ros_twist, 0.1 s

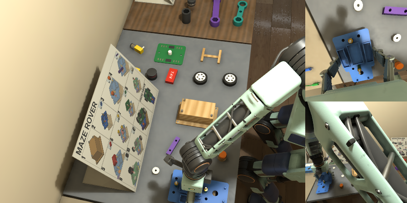R 320 434 30, 0 0 -100, 20 -98 0, 109. Base. Camera 218 757 1140, 28 -44 -85, -90 -42 -8

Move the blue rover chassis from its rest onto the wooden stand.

twist: {linear: {x: 0.014, y: -0.050, z: 0.098}, angular: {x: 0.00, y: 0.00, z: 0.00}}
gripper: {position: 0.101}
cmd_vel: {linear: {x: 0.000, y: 0.000}, angular: {z: 0.00}}
